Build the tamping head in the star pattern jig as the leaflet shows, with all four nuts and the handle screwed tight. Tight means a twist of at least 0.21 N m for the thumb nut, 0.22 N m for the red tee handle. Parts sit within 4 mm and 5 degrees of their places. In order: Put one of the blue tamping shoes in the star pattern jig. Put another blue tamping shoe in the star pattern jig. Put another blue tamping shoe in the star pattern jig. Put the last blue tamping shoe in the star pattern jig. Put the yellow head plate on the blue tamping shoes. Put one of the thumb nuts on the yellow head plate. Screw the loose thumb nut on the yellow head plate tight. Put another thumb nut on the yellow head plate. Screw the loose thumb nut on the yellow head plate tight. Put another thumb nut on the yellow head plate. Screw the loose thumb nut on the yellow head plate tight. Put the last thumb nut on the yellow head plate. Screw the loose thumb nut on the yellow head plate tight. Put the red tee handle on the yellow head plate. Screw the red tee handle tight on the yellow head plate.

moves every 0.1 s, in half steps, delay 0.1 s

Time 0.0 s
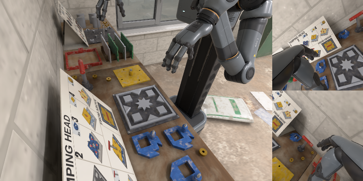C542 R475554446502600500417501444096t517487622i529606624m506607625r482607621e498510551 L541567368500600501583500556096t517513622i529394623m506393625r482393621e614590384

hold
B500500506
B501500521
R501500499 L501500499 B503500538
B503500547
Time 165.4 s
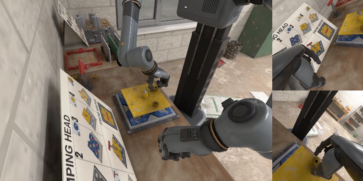C542 R526616386499600499583502556017t517523623i526570624m506544574r487540567e504523445 L530602300501600501597499477024t517481624i526426625m506456575r487459566e611527348

R505500503501392502500e573520460
R505500503501392502500e550512473
R502498503501392502500e530502484
R501498502500420503500
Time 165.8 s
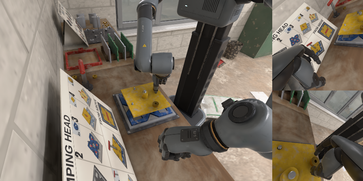C542 R527616386499600499515501599018t517522623i526570624m506544574r487540567e519528437 L530602300501600501597499477024t517481624i526426625m506456575r487459566e611527348

R502498499498466501500
R502500499500492500500
hold
Ri500502500
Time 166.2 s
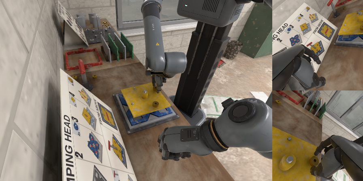C542 R528616386499600498489502599018t517522623i526570624m506544574r487540567e521527436 L530602300501600501597499477024t517481624i526426625m506456575r487459566e611527349

R500500500500504500500t500506500i499496500e498510504
R500500500500506500500t500510500i499490500e497514505
R500500500500514500500t501503500i500498500e497516505
R502500499500526500500t501507498i500495498m500500498r500500498
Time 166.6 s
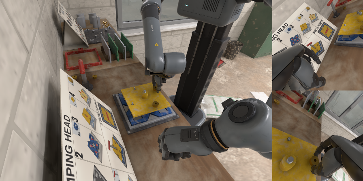C542 R528616385499600499492501600013t516525624i525566625m506544574r487540567e521528436 L530602300501600501597500477024t517481624i526426625m506456575r487459566e611527349

R500500500500550500500t502513496i500491496m500500497r500500497
R499500498498582501500t502516495i499487495
R497500500500600500500t503517495i499487496m500500497r500500497
R497500500500606500500m500500497r500500497
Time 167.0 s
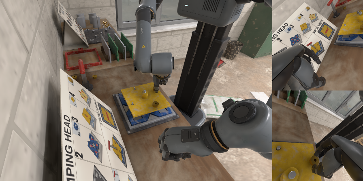C542 R527616385498600499539502592009t515528623i525564623m506544572r487540564e518533439 L531602300501600501597500477024t517481624i526426625m506456575r487459566e611527349

R497500500499608498500t505516496m500500497e426518561
R497500500499606498500m500500497r500500497
R496500501499606498500m500500497
R497500502499608498500
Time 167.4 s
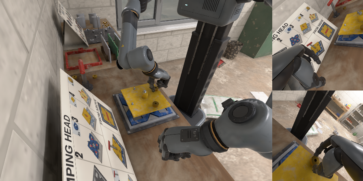C542 R526616385497600501594502535009t514528623i525563623m506544568r487540560e504536450 L530602300501600501597499477024t517481624i526426625m506456575r487459566e610526349

R497500502499608498500t506516496m500500497r500501498
R497500505499608498500
R498500507499606498500
R499500506499604498500t507515496i499487496m500501498r500501498e463446550
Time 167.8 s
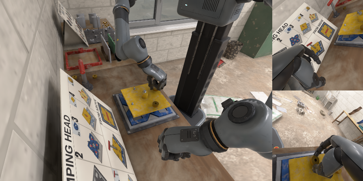C542 R526616386498600502593503464008t514529623i525564624m506544565r487541558e489536469 L530602300501600501597499477024t517481624i526426625m506456575r487459566e610527349

R502500506499592498500e477414510
R502500506499570498500
R507502505499556498500
R512502506500552497500
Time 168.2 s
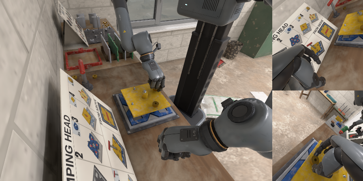C542 R526616387500600502546502411009t515529623i525564624m506545563r487542556e484520473 L530602300501600501597499477024t517481624i526426625m506456575r487459566e610526349

R511500507502550499500
R507500505502548499500
R501500504500550503500e588436430
R501500504500550503500e556468461
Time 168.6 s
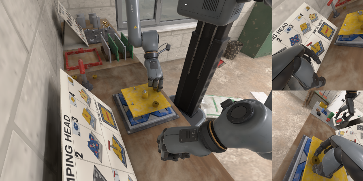C542 R527616387502600502510501401009t514529623i525564624m506545563r487542556e500494452 L530602300501600501597499477024t517481624i526426625m506456575r487459566e610526349

R502500506501552502500e542482472
R504500505501566502500e555482464
R504502505500582503500e559488461
R505500503500592503500e534508473
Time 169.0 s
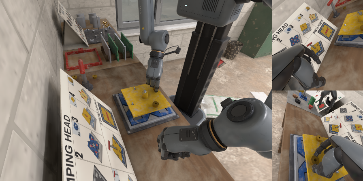C542 R527616387503600501464502407009t515529623i525564624m506545563r487542556e511488445 L530602300501600501597499477024t517481624i526426625m506456575r487459566e611527349

R505500503500596503500t507516496i499486495r500501500e500534487
R504502505501598502500e470566498
R504502505503602500500e458594505
R505502503503606500500e468612505
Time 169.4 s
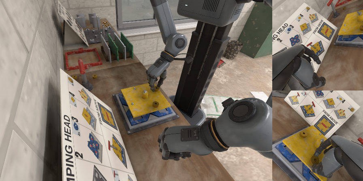C542 R528616387503600498411502455009t516528623i525564624m506545563r486543556e511496442 L530602300501600501597499477024t517481624i526426625m506456575r487459566e611527349

R507500502503606500500e479630509
R507500502504582502500e490610510
R504502502501540502500
R503500500
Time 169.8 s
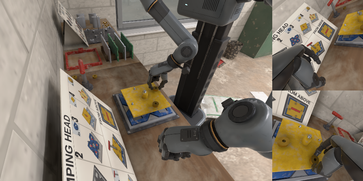C542 R528616387502600499401502517009t517529623i525565624m506545563r486543556e505520444 L530602300501600501597500477024t517481624i526426625m506456575r487459566e610526349

hold
hold
R502500499503494500500t502507498i499492498
R502500499501482502500t499500500i500499500
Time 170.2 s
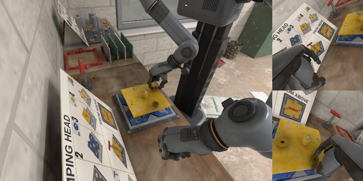C542 R528616387501600498402502520009t517529623i525565624m506545563r486543556e505521444 L530602300501600501597499477024t517481624i526426625m506456575r487459566e611527349

R499500498500446500500t500499500i500501500
R498500497499410498500t500498500i500501500
R497500500500394500500t500498500i500501500e463446534
R497500500500392500500t500498500i500501500 Le500500500
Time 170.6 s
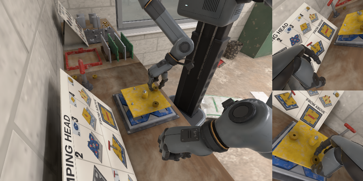C542 R528616386502600499404501472013t517527623i525568625m506545563r486543556e501517448 L530602300501600501597500477024t517481624i526426625m506456575r487459566e611527349

R497498500500392500500
R497498500499392498500t500498500m500500501r500500501
R500502500500392497500t500497500m500499504r500499504e464478551
R498500497499392498500m500499505r500498504
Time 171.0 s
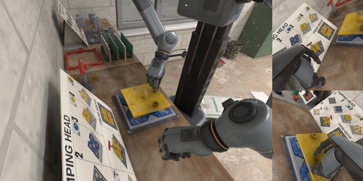C542 R528616387501600501456501410015t517525623i526569625m506545564r486543557e493507456 L531602300501600501597499477024t517481624i526426625m506456575r487459566e611527349

R498500497499390498500m500500506r500499505
R499500498502390499500i500501500m500500506r500499505
R499500498502392499500m500500506r500499505
R500500497500392497500r500499504
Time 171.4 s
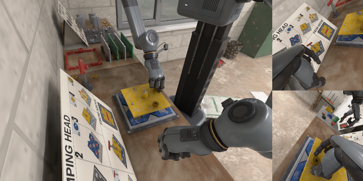C542 R527616387500600502527502404017t517523623i526569625m506544570r487541562e488506465 L530602300501600501597499477024t517481624i526426625m506456575r487459566e610526349

R500500497499392498500e508544484
R500500497499392498500m500500501
R503498498502394499500m500500501
R505496496502394499500
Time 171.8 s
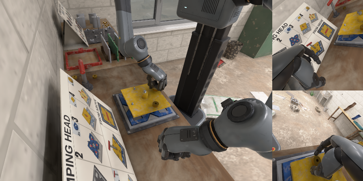C542 R526617387498600501593502464017t517523623i526570625m506544574r487540566e490515462 L530602300501600501597499477024t517481624i526426625m506456575r487459566e611527348

R506498498502392499500
R504498499500392500500
R504500499501392502500
R504500499501392502500e583542444
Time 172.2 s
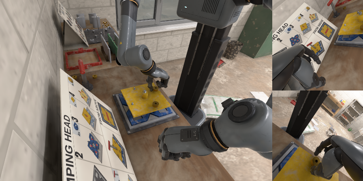C542 R526617386498600499589502545017t517523623i526570625m506544575r487540566e502522447 L530602300501600501597499477024t517481624i526426625m506456575r487459566e611527348

R506498501501392502500
R505500503501392502500e567518465
R505500503501392502500e544510478
R504500502500400500500e524500489
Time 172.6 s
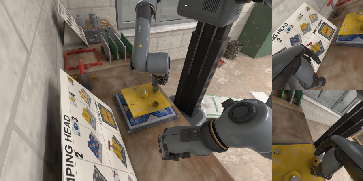C542 R527617386499600499528502596018t517522623i526570625m506544575r487540566e518528438 L530602300501600501597499477024t517481624i526426625m506456575r487459566e611527349

R502498499500436500500
hold
hold
hold
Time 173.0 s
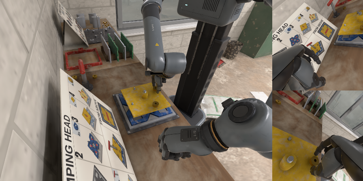C542 R528616385500600499490501599018t517522623i526570625m506544575r487540566e521527436 L530602300501600501597499477024t517481624i526426625m506456575r487459566e610527349

R502500499500504500500t500502500i500498500e497508502
R503500500500508500500t500508500i499493500e494512505
R500500500500518500500t500502500i500499500e493516508
R499498498498534501500t500507499i499494499m500500499r500500499
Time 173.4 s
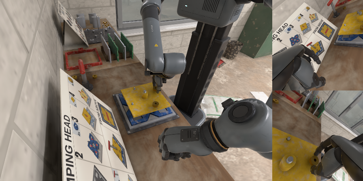C542 R528616385500600499493501600015t517524623i525568625m506544575r487540566e520529436 L530602300501600501597499477024t517481624i526426625m506456575r487459566e611527348

R500500500500564500500t501512497i499490497m500500497r500500497
R499500498500592500500t502517495i499485495
R497500500500606500500m500500497r500500497
R497500500500608500500t504518495i499485495m500500497r500500497
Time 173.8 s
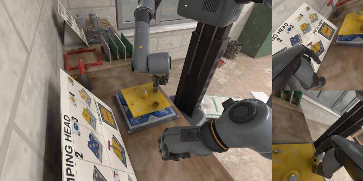C542 R527616385498600499548502588009t515528623i525563624m506544572r487540564e517534439 L530602300501600501597500477024t517481624i526426625m506456575r487459566e611527348

R497500500499608498500m500500497e425518567
R496500501499608498500m500500497r500500497
R496500501499608498500i499486495m500500497r500500497
R497500502499608498500
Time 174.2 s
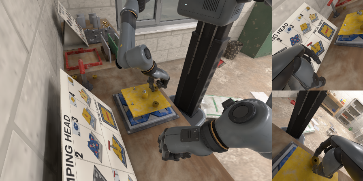C542 R526616385497600501597502525009t514528623i525563624m506544568r487540560e502537453 L530602300501600501597499477024t517481624i526426625m506456575r487459566e610526349

R495500504499608498500t507518495m500500497r500501498
R497500505499608498500
R497500505499604498500
R499500506499598498500t507517496m500501498r500501499e468436533
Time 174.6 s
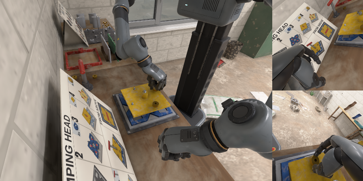C542 R526616386499600502584502446008t514529623i525564624m506544565r487541558e488536471 L530602300501600501597499477024t517481624i526426625m506456575r487459566e610527349

R502500506497582500500e484402490
R505500506500564500500
R509502505502554499500
R511502507500550497500
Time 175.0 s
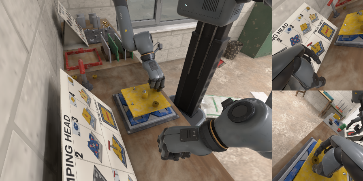C542 R526616387500600502545502411009t514529623i525564624m506545564r487542557e485517471 L530602300501600501597499477024t517481624i526426625m506456575r487459566e610526349

R506500508500546500500
R502500506501542502500
R501500504501538502500t509517495i499484494r500501499
R504500505498538501500e537480473
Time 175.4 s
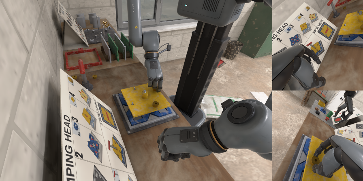C542 R527616387502600502508502400009t513529623i525563624m506545564r487542557e502493451 L530602300501600501597499477024t517481624i526426625m506456575r487459566e610527349

R504500505498538501500e520492487
R504500505501540502500e526490482
R505500503501558502500e548486467
R507500502500578503500e550492466
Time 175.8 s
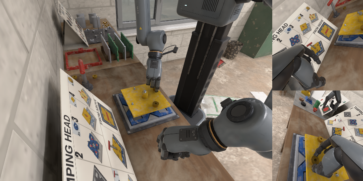C542 R527616387503600501482502402009t516529623i525564624m506545564r486543556e508489447 L530602300501600501597499477024t517481624i526426625m506456575r487459566e610527349

R507500502500590503500e528512478
R505500503500598503500e497540490
R505502506501602502500e469572499
R507502505503606500500e460598504
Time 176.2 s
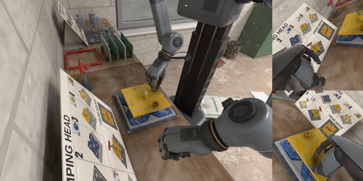C542 R528616387503600499425501433009t516528623i525564624m506545564r486543556e513492442 L530602300501600501597499477024t517481624i526426625m506456575r487459566e611527348

R507502502503608500500e471618505
R507502502501606502500e485634510
R507500502503586500500e498606507
R504502502503546500500
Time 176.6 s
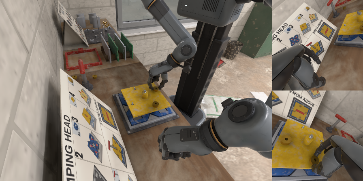C542 R528616386502600498401502516009t517528623i525564624m506545564r486543556e505517444 L530602300501600501597499477024t517481624i526426625m506456575r487459566e611527349

hold
hold
hold
R502500499500492500500t503509498i499491498
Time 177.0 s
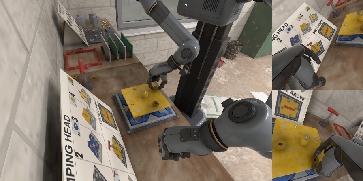C542 R528617387501600498404502528009t517529623i525564624m506545564r486543556e506523444 L530602300501600501597499477024t517481624i526426625m506456575r487459566e611526349

R502500499500482500500t500501500i500499500
R500500500500448500500t500499500i500501500
R499500498500414500500t499498500i500501500
R497500500500402500500t500498500i500501500e466450527
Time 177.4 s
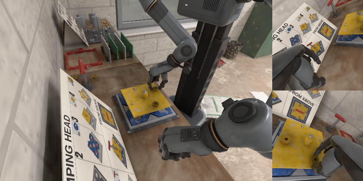C542 R528617387502600498400502509011t517528623i525567625m506545564r486543556e504520446 L530602300501600501597499477024t517481624i526426625m506456575r487459566e610526349

R497500500500400500500t500497500i500501500
R499500498500398500500i500501499e464452539
R499500498500400500500
R497500500499400498500t500498500m500500501r500499501e468466546
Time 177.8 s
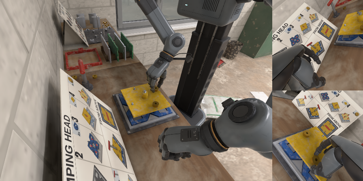C542 R528616387501600501429501430016t517525623i525568624m506545564r486543556e497510452 L530602300501600501597499477024t517481624i526426625m506456575r487459566e610526349

R497500500500400497500m500499503r500499503
R498498497500398497500
R496498495499398498500i500500501m500499504r500499503
R498502497499400498500m500500505r500499505
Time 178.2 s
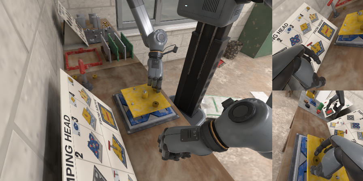C542 R527616387501600502498502400017t517523623i526569624m506544566r487542559e490505462 L530602300501600501597499477024t517481624i526426625m506456575r487459566e611527348

R498502497499400498500m500500506r500499505
R498500497502400499500i500501500m500500505r500499505
R499500496502400499500m500500504r500499504
R503498495500400497500e518542468
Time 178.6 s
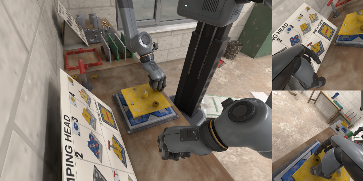C542 R526617387499600502569502428017t517523623i526570625m506544573r487541564e487510465 L530602300501600501597499477024t517481624i526426625m506456575r487459566e611527348

R503500495500400497500 Le498500501
R502498496502400499500
R503496495500400500500
R506502498500400500500
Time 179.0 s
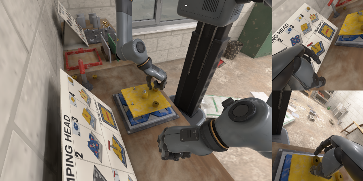C542 R526617387498600501600502496017t517523623i526570625m506544574r487540566e494517456 L530602300501600501597499477024t517481624i526426625m506456575r487459566e611526348

R506498495500400500500e571544438
R506498498500400500500e575544446
R506500501501400502500
R506500501501400502500e570524457
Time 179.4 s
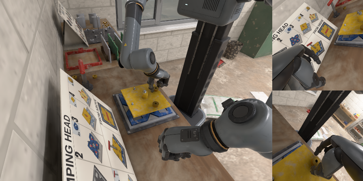C542 R526617386499600499574502567017t517523623i526570625m506544574r487540566e508526443 L530602300501600501597499477024t517481624i526426625m506456575r487459566e610526349

R506498501501400502500e553518471
R506498501500400500500e536508481
R506498501500406500500t499500500e520500489
R504498499500442500500
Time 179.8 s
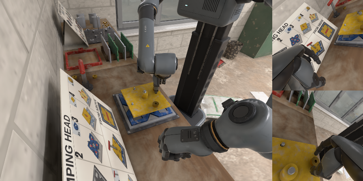C542 R527617386499600499507501600018t517522624i526570625m506544574r487540566e519529437 L530602300501600501597500477024t517481624i526426625m506456575r487459566e611526348

R503498498500480500500
hold
R502502499
hold
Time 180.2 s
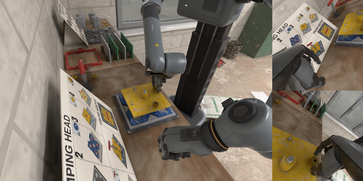C542 R527616385500600499490501599019t517522624i526570625m506544574r487540566e521528436 L530602300501600501597499477024t517481624i526426625m506456575r487459566e611527348

hold
R503500500498504501500t500506500i499495500
R502500499498510501500t500510500i499490500e497510505
R500500500500518500500t501505499i500496499
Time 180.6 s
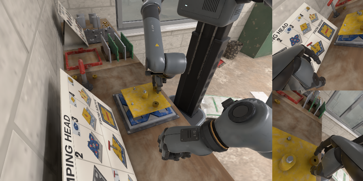C542 R528617385499600498492502600015t517524624i525568625m506544574r487540566e521528436 L530602300501600501597499477024t517481624i526426625m506456575r487459566e611527349

R498500501502532499500t501509497i499492497m500500497r500500498
R499500498500564500500t502516495i499487495r500500497
R499500498500594500500t502517495m500500497
R497500500500604500500t503517496i499486496m500500497r500500497
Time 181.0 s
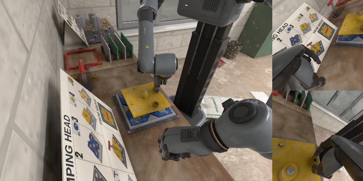C542 R527617385498600499529502596009t515528623i525563624m506544572r487540564e519533438 L530602300501600501597500477024t517481624i526426625m506456575r487459566e611527349

R497500500500608500500t505517496m500500497r500500497
R497500500499608498500m500500497
R497500500499608498500t507518495m500500497r500500497
R496500501499608498500
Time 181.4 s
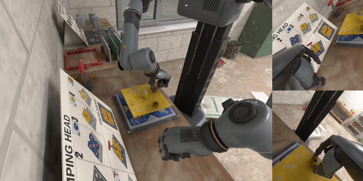C542 R527617385498600500589502545009t513528623i525562624m506544568r487540561e506536448 L530602300501600501597500477024t517481624i526426625m506456575r487459566e611527349

R495500504499610498500i499487495m500500497r500501497
R497500505499610498500
R497500505499608498500
R497500505499606498500i499486495m500501498r500501499
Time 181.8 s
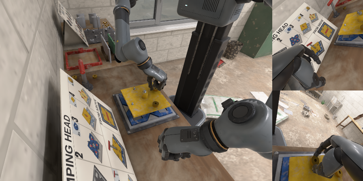C542 R526617386498600502593503464009t514528623i525563624m506544565r487541558e490535467 L530602300501600501597499477024t517481624i526426625m506456575r487459566e611527349

R501500504499602498500e472430530
R502500506499584498500t507516496r500501499
R505500506499562498500
R509500505500552500500
